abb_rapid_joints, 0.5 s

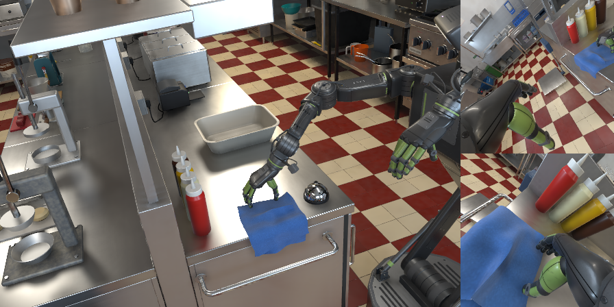R joints 88 21 -102 62 62 -54 58, 683 -138 915, 1 -1 -100, 100 -7 1, 80, tips 15 -1 124, 21 94 125, 4 94 125, -12 95 121, -28 96 107. L joints 124 63 -81 113 91 -96 50, 423 271 1230, 0 0 -100, -100 0 0, 96, tips 15 12 123, 21 -106 124, 4 -106 125, -13 -107 122, -28 -104 102. Torso joints 428. Camera 1050 969 1836, -20 -83 -52, -94 31 -12
T_ROB_R: MoveAbsJ [87.7,21.2,-101.7,62.0,61.5,-53.8,58.2], vmax, fine, tool0;
T_ROB_R: g_MoveTo 79.8;
T_ROB_R: Set_thumb [15.2,-0.6,124.3];
T_ROB_R: Set_index [20.7,94.2,125.0];
T_ROB_R: Set_middle [4.3,94.4,125.3];
T_ROB_R: Set_ring [-12.5,95.5,121.3];
T_ROB_R: Set_little [-28.2,95.9,106.7];
T_ROB_L: MoveAbsJ [123.8,63.3,-81.2,112.9,91.0,-96.2,49.6], vmax, fine, tool0;
T_ROB_L: g_MoveTo 96.0;
T_ROB_L: Set_thumb [15.1,12.0,123.1];
T_ROB_L: Set_index [21.1,-105.6,124.2];
T_ROB_L: Set_middle [4.0,-106.2,125.3];
T_ROB_L: Set_ring [-12.6,-106.9,121.5];
T_ROB_L: Set_little [-28.1,-104.4,102.2];
Set_torso [428.4];

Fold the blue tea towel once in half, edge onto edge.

T_ROB_R: MoveAbsJ [86.5,13.0,-101.6,56.9,60.0,-55.4,61.7], vmax, fine, tool0;
T_ROB_R: Set_thumb [16.7,-0.2,124.5];
T_ROB_R: Set_middle [3.6,94.3,126.1];
T_ROB_R: Set_ring [-12.5,95.3,121.3];
T_ROB_L: MoveAbsJ [123.3,63.8,-81.4,113.8,90.5,-95.5,49.9], vmax, fine, tool0;
Set_torso [434.5];
